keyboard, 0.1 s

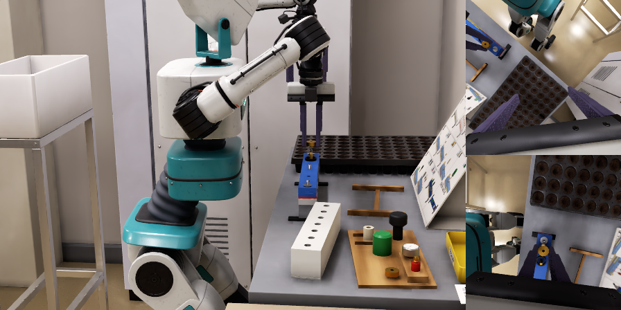R 206 484 1973, 0 100 0, 99 0 -14, 27. L 218 354 2244, 0 100 0, -65 0 76, 128. Base. Camera 615, -1 25 97, 100 3 0

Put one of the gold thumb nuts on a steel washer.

R> f1 w4 x26
